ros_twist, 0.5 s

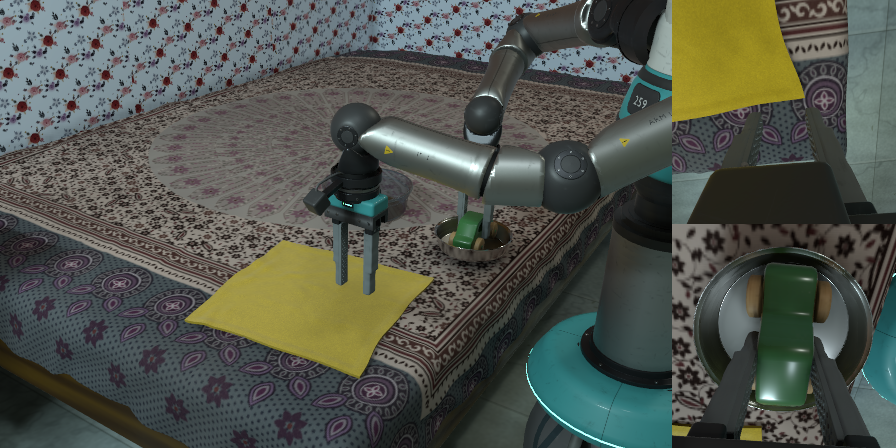R 219 -260 49, 0 1 -100, -75 67 0, 38. L 521 50 145, 0 0 -100, -69 73 0, 36. Camera 723 960 689, -17 -88 -44, -98 19 0

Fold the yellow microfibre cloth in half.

right_twist: {linear: {x: 0.000, y: -0.001, z: 0.039}, angular: {x: 0.00, y: 0.00, z: 0.00}}
right_gripper: {position: 0.055}
left_twist: {linear: {x: -0.003, y: -0.004, z: -0.025}, angular: {x: 0.08, y: -0.09, z: -0.01}}
left_gripper: {position: 0.036}
